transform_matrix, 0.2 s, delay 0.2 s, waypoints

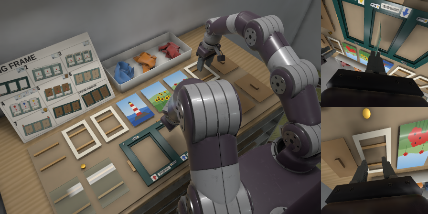R 596 -306 65, 13 0 -99, -1 100 0, 42. L 384 19 130, 37 -28 -89, -1 95 -31, 1. Base. Camera -20 348 849, 53 -35 -78, -57 -82 -2
right matrix: -0.992 -0.014 0.129 0.596 -0.014 1.000 0.002 -0.306 -0.129 0.000 -0.992 0.065; gripper: 0.042
left matrix: -0.930 -0.008 0.368 0.384 -0.120 0.951 -0.284 0.019 -0.348 -0.308 -0.885 0.130; gripper: 0.001
base: 0.000 0.000 0.000

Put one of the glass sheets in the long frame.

right matrix: -0.991 -0.015 0.129 0.596 -0.015 1.000 0.001 -0.306 -0.129 -0.001 -0.992 0.065
left matrix: -0.931 -0.005 0.365 0.373 -0.121 0.948 -0.296 -0.002 -0.344 -0.320 -0.883 0.129; gripper: 0.000
